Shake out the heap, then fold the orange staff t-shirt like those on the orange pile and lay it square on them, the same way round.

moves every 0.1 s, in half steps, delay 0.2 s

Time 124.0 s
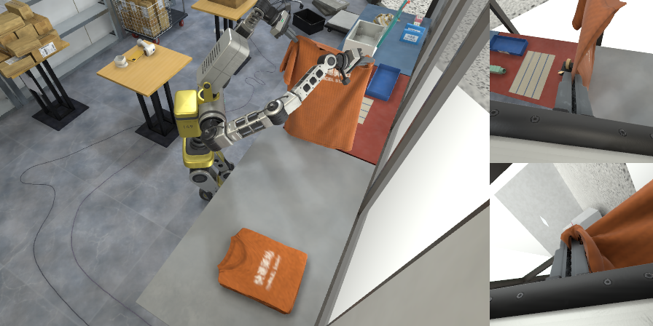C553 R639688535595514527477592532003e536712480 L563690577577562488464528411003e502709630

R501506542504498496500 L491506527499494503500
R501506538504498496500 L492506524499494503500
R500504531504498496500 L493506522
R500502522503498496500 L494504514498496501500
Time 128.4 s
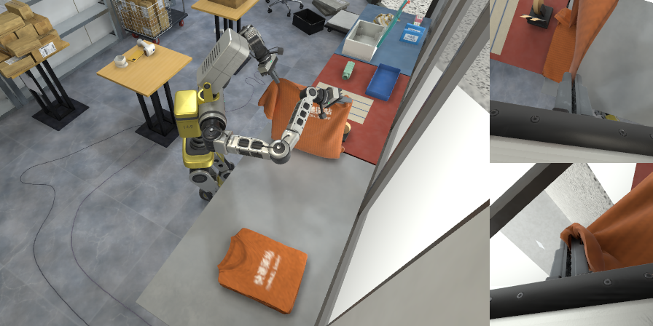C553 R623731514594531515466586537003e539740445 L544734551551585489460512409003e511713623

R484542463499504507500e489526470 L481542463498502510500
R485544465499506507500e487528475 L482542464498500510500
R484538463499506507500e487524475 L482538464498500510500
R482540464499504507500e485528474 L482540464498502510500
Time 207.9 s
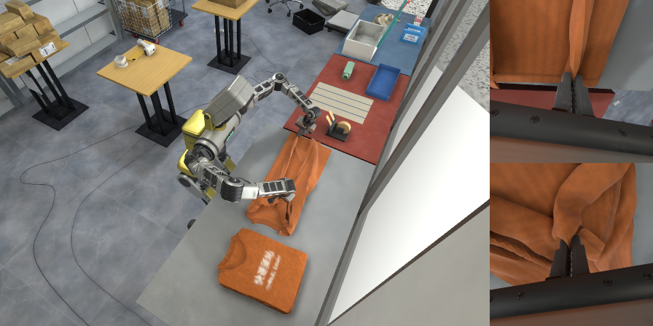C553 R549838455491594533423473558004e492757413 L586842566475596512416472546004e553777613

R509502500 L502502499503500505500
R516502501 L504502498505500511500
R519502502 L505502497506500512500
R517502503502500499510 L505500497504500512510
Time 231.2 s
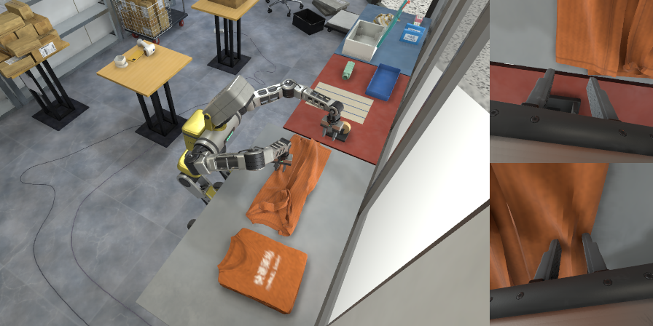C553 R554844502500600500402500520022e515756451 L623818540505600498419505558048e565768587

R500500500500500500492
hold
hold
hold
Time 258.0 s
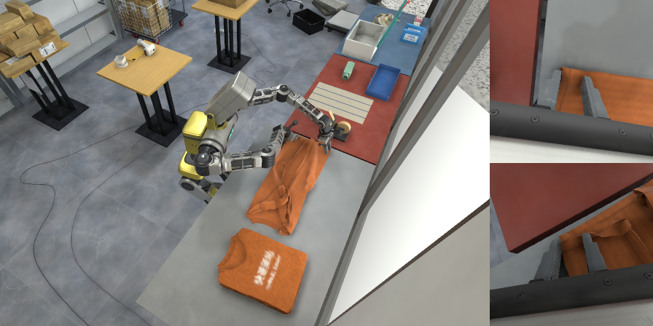C553 R582844568553569548567499426029e530784476 L628845537528594482445500416027e558781593

R499504503500500500495 L500500500500500500495
hold
R498504501501500502497
hold
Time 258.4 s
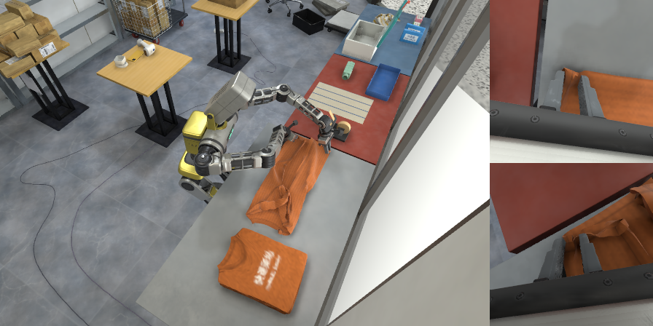C553 R582844568554569548567499426024e530784476 L628845537528594482445500416022e558781593

hold
R498504501498498501494 L500500500500500500493
hold
R498504501501500502500 L500500500500500500497
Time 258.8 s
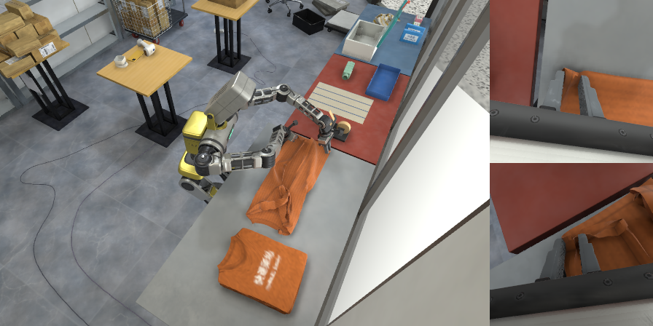C553 R582844568554569549567500426015e530784476 L628845537528594482445500416015e558781593

hold
hold
R498504501498500501494 L502502499500500500497
L502502499500500500497
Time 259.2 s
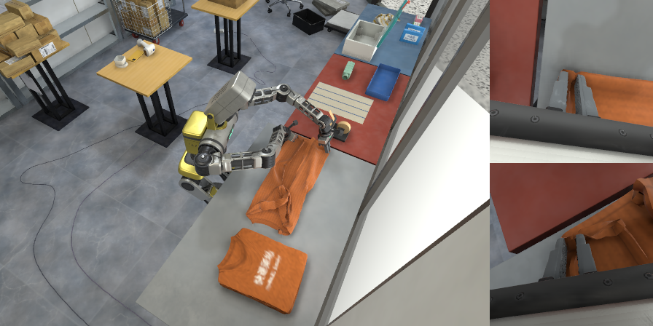C553 R582844568553569549568500426015e530784476 L628845537528594482445500416012e558781593

R498504501501500502497 L500500500500500500497
R498504501501500502500
R498504501500500500503 L501502502500500500505
R499504503498500501495 L500502500500500500495
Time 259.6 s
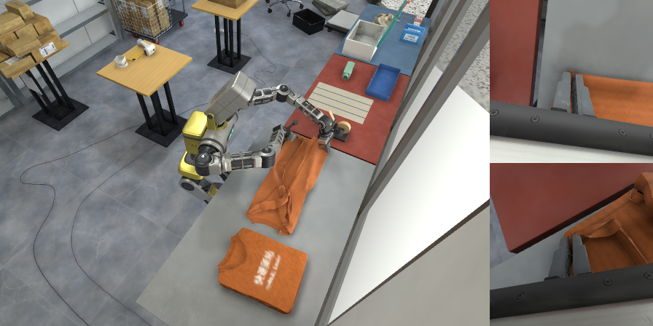C553 R582844568553569549567500426006e530784476 L628845537529594482445500416004e558781593

hold
hold
hold
hold
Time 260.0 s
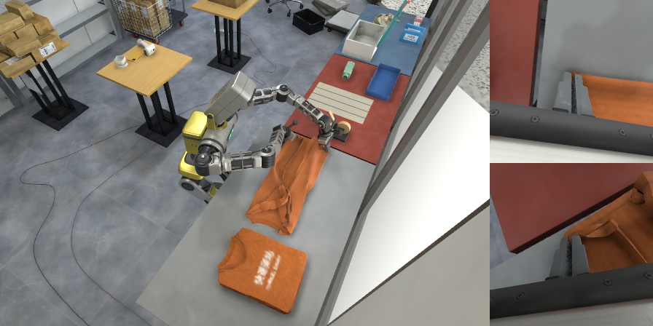C553 R582844568553569548567500426004e530784476 L628845537529594482445500416003e558781593

hold
R500494500 L500490500
R497482499503500501500 L500478500
R498466496 L499466498
R497456495 L497458495
R496448493501502502500 L495450491
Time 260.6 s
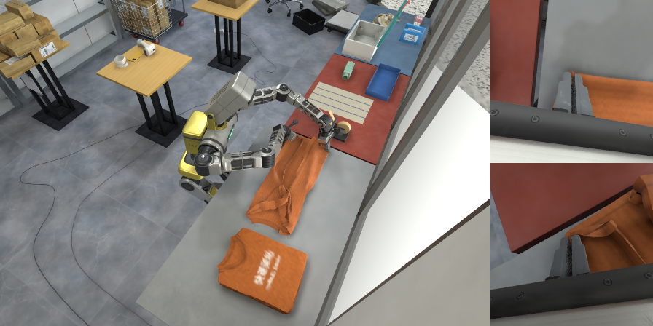C553 R581841568553569549567501426004e530782475 L628842537529594482445500416003e558779593

R495446489503502501500 L495444489
R493444486 L494446488
R493446486503502501500 L493448486
R490448485504506503500 L492446484
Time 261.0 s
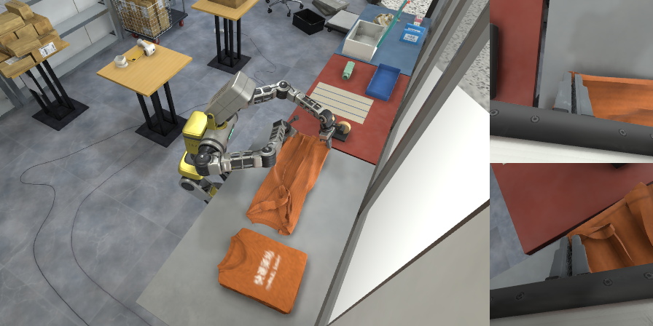C553 R580830566553569549567502425004e531775470 L627830535529594482445500416003e557774593

R488448481504506503500e495462478 L491448482497500499500
R486448476504506504500 L490448476
R484448472503508505500 L488450472499498498500
R481450467503508505500 L485450467
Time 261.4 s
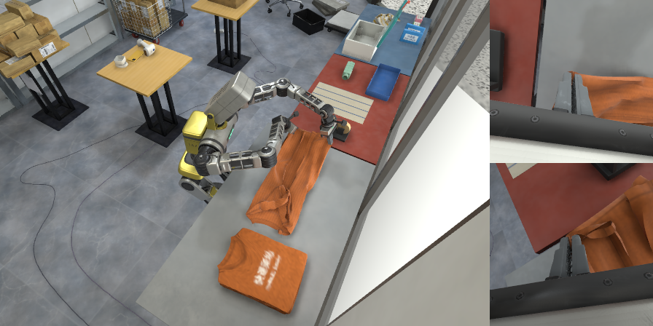C553 R578818562554568549564505423004e530768465 L625819531529594481445500416003e557769591

R478452466503508505500 L485450465499498498500
R477454464504508504500 L484454463499498498500
R478456462504508504500 L481458463499498498500
R477458460504510507500 L480460461499498498500
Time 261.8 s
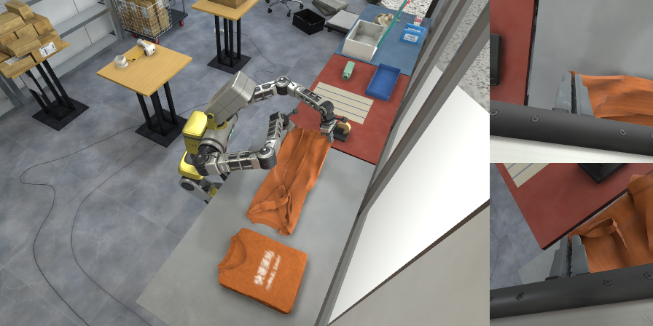C553 R573806554555569548559509420004e528761457 L622807524531593481447500415003e557763587

R476460458503514510500 L482460460499498498500
R476464456503516510500 L479462459
R474464453503516510500 L477464455500498500500
R472464449501516511500e477470463 L474466453500496500500
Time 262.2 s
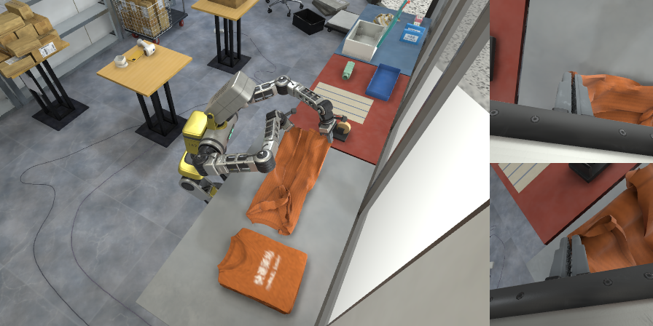C553 R568797545555570545551514415004e524756448 L618799515532593481448500415003e556759581

R473468446501516511500e474470462 L473466451e493474463
R470470446502516508500 L472470449e492476462
R470474446501516511500 L474474448500498500500
R470476446501518511500 L473478446
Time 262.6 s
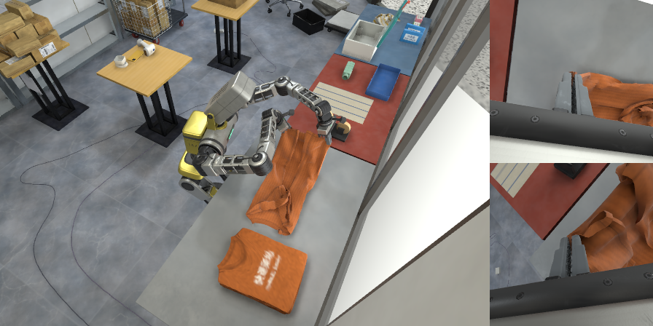C553 R562790534555574539539519410004e519750440 L612791505532593481449500414003e555754573

R471480443501520511500 L473480446500496500500
R470484441500522513500 L471484447500496500500
R467486440499524516500 L472486445501496502500
R467488440498524514500 L472488445501494502500
